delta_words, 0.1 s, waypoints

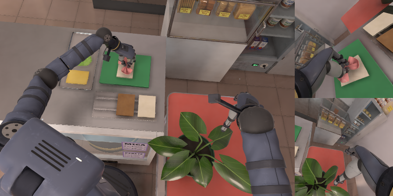R 317 660 260, 0 100 0, 52 0 85, 96, tips 15 -12 123, 21 106 124, 4 106 125, -13 107 122, -28 104 102. L -27 1013 660, 0 100 -1, -100 0 2, 1, tips 18 -34 124, 24 -51 126, 6 -50 124, -10 -43 56, -22 -42 51. Base. Camera 1072, 7 91 42, 100 -7 0

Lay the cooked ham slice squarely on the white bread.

R right 0 L down 9 tipaway 0 close 1t498491497i498506498m500504498r500500500l500500500 B500500499
